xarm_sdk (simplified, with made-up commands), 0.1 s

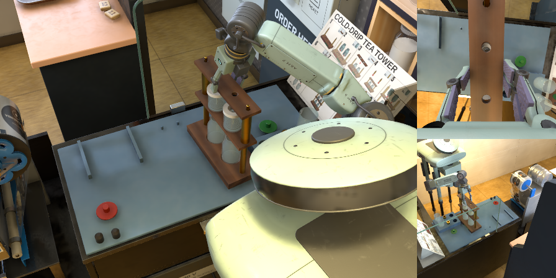R 648 -155 295, 31 -2 -95, -6 -100 0, 57. Base. Camera -127 382 1111, 57 -35 -74, -53 -85 0
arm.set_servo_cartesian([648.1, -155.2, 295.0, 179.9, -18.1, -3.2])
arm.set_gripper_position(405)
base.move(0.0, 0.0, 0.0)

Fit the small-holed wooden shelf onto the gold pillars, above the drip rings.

arm.set_servo_cartesian([649.0, -155.8, 292.0, 179.9, -18.1, -4.7])
arm.set_gripper_position(344)
base.move(0.1, 0.0, 0.0)
